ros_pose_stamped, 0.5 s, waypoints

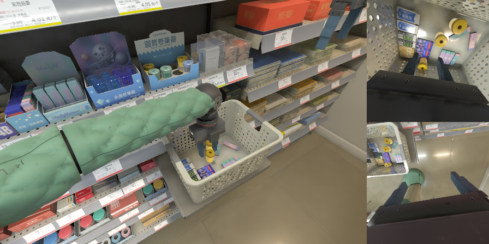R 574 -492 1376, 0 0 -100, 0 -100 0, 110. L 672 -163 1053, -14 2 -99, -14 -99 0, 46. Camera 417 97 1533, 61 -39 -69, -58 -81 -5
right_pose: {position: {x: 0.5743, y: -0.4925, z: 1.3765}, orientation: {x: -1.000, y: 0.000, z: 0.001, w: 0.001}}
right_gripper: {position: 0.1100}
left_pose: {position: {x: 0.6720, y: -0.1627, z: 1.0525}, orientation: {x: -0.995, y: 0.071, z: 0.072, w: 0.006}}
left_gripper: {position: 0.0461}

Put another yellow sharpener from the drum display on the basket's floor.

right_pose: {position: {x: 0.5742, y: -0.4925, z: 1.3763}, orientation: {x: -1.000, y: 0.000, z: 0.000, w: 0.000}}
left_pose: {position: {x: 0.5958, y: -0.1483, z: 1.0365}, orientation: {x: -0.964, y: 0.068, z: 0.257, w: 0.020}}
